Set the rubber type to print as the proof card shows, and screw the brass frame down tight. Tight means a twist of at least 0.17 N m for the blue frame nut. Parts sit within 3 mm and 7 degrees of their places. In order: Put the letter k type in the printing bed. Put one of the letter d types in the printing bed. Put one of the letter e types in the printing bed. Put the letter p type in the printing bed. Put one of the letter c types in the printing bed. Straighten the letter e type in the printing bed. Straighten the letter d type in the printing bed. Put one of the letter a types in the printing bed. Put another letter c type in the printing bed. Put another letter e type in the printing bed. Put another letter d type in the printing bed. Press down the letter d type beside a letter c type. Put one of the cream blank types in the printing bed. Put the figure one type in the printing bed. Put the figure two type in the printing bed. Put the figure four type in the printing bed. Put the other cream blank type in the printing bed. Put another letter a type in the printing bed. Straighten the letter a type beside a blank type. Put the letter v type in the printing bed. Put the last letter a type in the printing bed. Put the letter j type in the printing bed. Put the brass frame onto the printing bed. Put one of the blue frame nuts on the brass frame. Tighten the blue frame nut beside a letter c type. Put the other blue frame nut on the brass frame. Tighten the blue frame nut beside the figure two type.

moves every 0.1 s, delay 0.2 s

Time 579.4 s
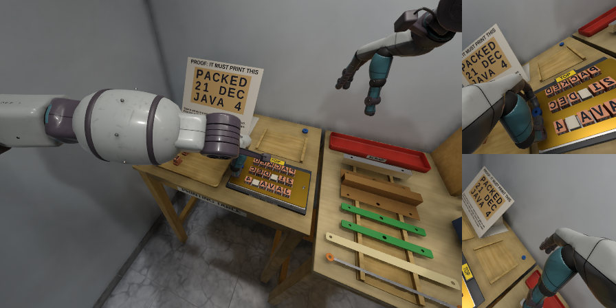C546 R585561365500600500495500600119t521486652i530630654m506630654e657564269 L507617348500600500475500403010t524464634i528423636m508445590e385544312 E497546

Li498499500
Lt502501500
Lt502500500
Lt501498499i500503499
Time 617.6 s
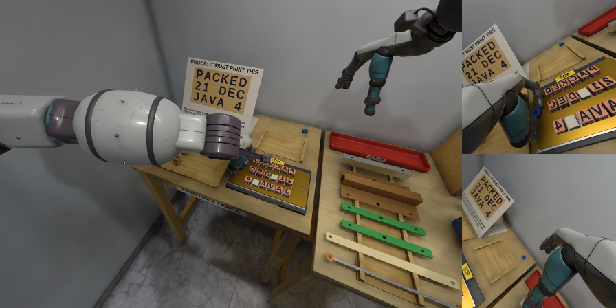C546 R585561365500600500495500600119t521486652i530630654m506630654e657564269 L507617348500600500474500403002t511459633i539429635m508445590e385544312 E497546

Lt505504499i496494500
Lt511505500i490494500
Lt514504500i488495500
Lt510502500i491499500
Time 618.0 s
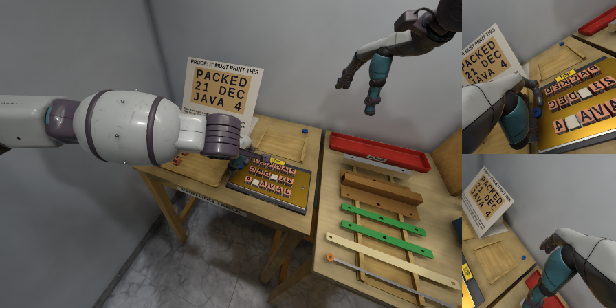C546 R585561365500600500495500600119t521486652i530630654m506630654e657564269 L507617348500600500475500403009t512463633i538422635m508445590e385545312 E497546

Lt505498499i496503499
Lt502495499i499507499
Lt501494499i500508499
Lt499495499
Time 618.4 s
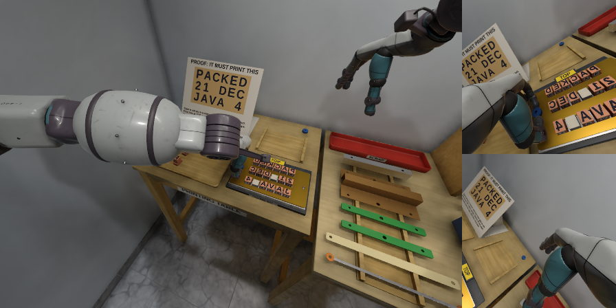C546 R585561365500600500495500600119t521486652i530630654m506630654e657564269 L507617348500600500475500403011t524465632i527421635m508445590e385545312 E497546

Lt498495499i502505498
Lt497495499i503505498
Lt496494498i505506498
Lt495493498i505507498
Lt495493498i505507498
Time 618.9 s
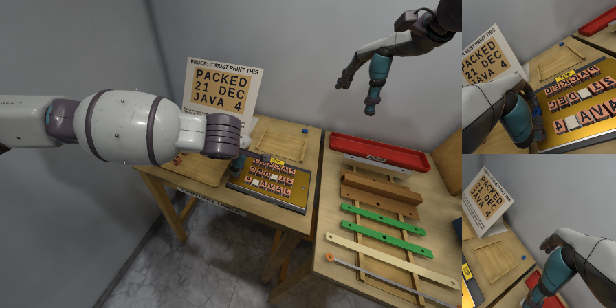C546 R585561365500600500495500600119t521486652i530630654m506630654e657564269 L507617348500600500475500403008t522463633i528424636m508445590e385544312 E497546

Lt495492499i503507498
Lt497492499i502507498
hold
Lt497499500i503500500
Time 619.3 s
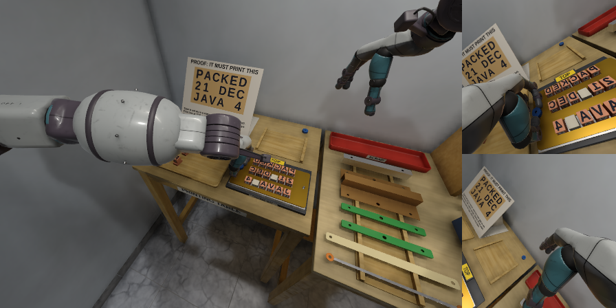C546 R585561365500600500495500600119t521486652i530630654m506630654e657564269 L507617348500600500474500403004t515461633i536427635m508445590e385545312 E497546

Lt496502500i504497500
Lt497503500i503496500
Lt502504500i498495500
Lt509505500i492494500
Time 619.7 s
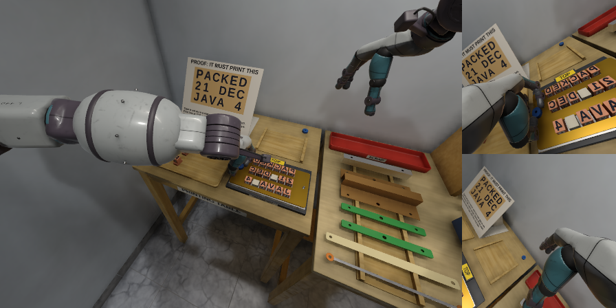C546 R585561365500600500495500600119t521486652i530630654m506630654e657564269 L507617348500600500475500403003t510460633i540428635m508445590e385544312 E497546

Lt513504500i488494500
Lt511503500i489497500
Lt507500499i494501499
Lt503497499i498505499
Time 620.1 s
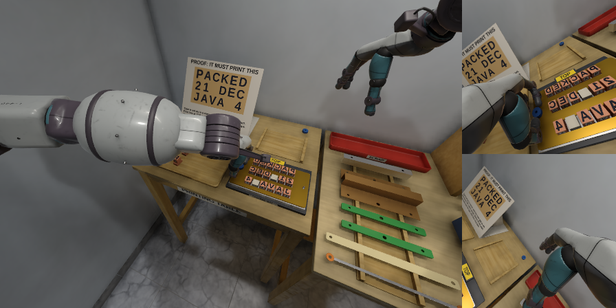C546 R585561365500600500495500600119t521486652i530630654m506630654e657564269 L507617348500600500475500403012t520465633i531420635m508445590e385545312 E497546

Lt501494499i500508499
Lt499494499
Li501505499
Lt498495498i503505498
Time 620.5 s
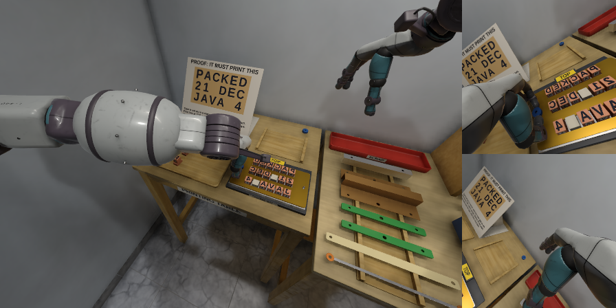C546 R585561365500600500495500600119t521486652i530630654m506630654e657564269 L507617348500600500475500403009t524464633i527423635m508445590e385545312 E497546

Lt497495498i504506498
Lt495494499i504506498
Lt495493499i504507498
Lt495492499i504507498
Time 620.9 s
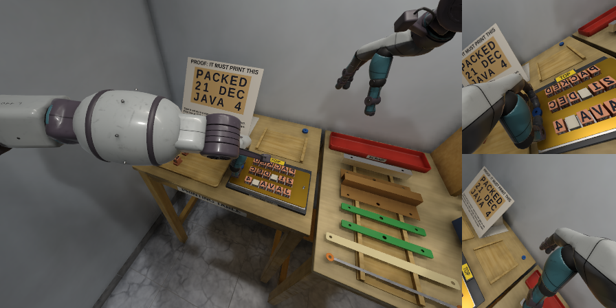C546 R585561365500600500495500600119t521486652i530630654m506630654e657564269 L507617348500600500475500403008t522463633i530424636m508445590e385545312 E497546

Lt496492498i503507498
Lt498492498i502507498
Lt497498500i503501500
Lt496501500i503498500
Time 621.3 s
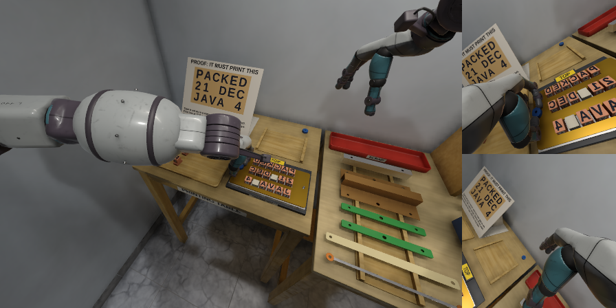C546 R585561365500600500495500600119t521486652i530630654m506630654e657564269 L507617348500600500475500403003t513460633i537428635m508445590e385545312 E497546

Lt496502500i503496500
Lt500503500i501495500
Lt507504500i495494500
Lt512505500i489494500
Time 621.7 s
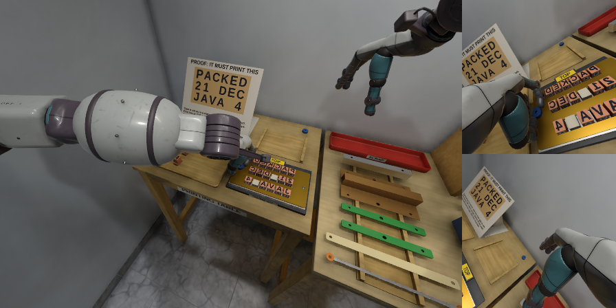C546 R585561365500600500495500600119t521486652i530630654m506630654e657564269 L507617348500600500475500403004t509460633i541427635m508445590e385545312 E497546

Lt513504500i488496500
Lt509501500i492499500
Lt504498499i496504499
Lt501495499i499507499
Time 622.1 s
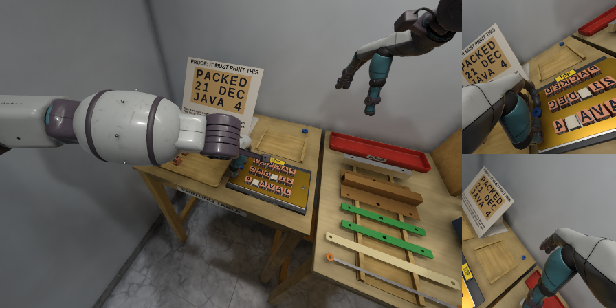C546 R585561365500600500495500600119t521486652i530630654m506630654e657564269 L507617348500600500475500403013t520466633i531420635m508445590e385545312 E497546

Lt500494499i500507499
Lt499495499i501506499
Lt498495499i502505499
Lt497494498i503505498
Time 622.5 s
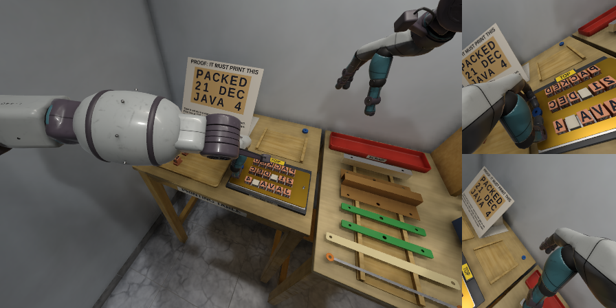C546 R585561365500600500495500600119t521486652i530630654m506630654e657564269 L507617348500600500474500403009t524464633i527424635m508445590e385545312 E497546

Lt496494498i505506498
Lt495493498i505507498
Lt495492498i505507498
Lt495492499i503507498
